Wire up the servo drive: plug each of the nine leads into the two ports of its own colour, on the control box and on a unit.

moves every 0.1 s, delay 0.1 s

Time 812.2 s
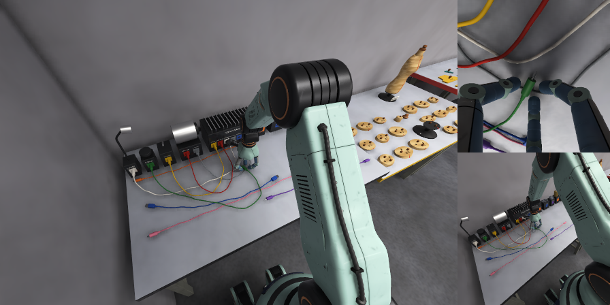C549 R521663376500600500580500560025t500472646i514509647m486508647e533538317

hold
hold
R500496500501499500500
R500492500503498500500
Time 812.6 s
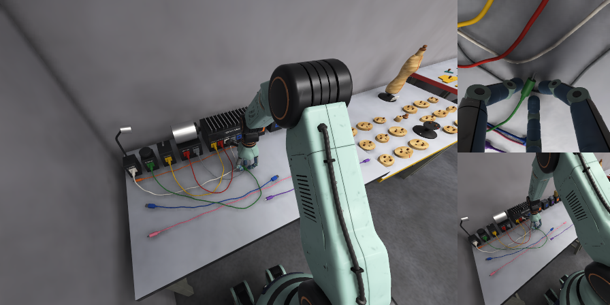C549 R521663376500600500580500560022t500475647i513508647m487508647e533538317

R500489499506497499500
R500488498509495499500
R500490497511492498500
R501493496512490498500
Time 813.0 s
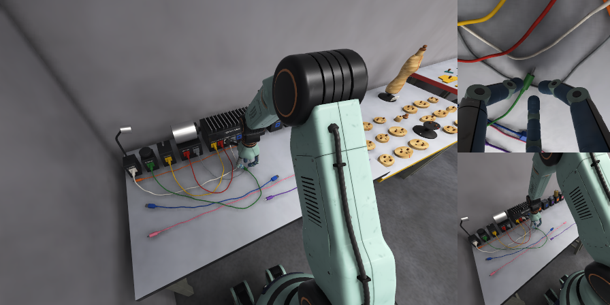C549 R521659376501599511576492565022t500475647i513508647m487508647e533533312

R500495496513489499500
R500497496512489500500
R501498495512489500500
R502498495513489501500
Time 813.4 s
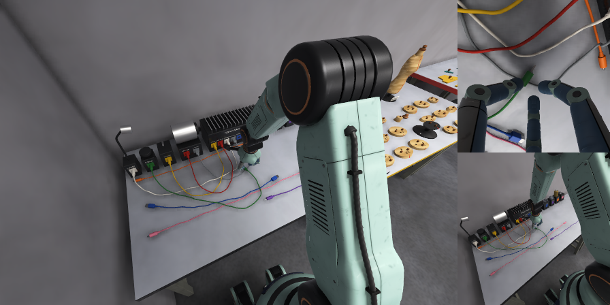C549 R521657375499596529564478574022t500475647i513508647m487508647e534527306

R502498495512489503500
R502500495512489503500
R503500496512489504500
R504501496512490506500
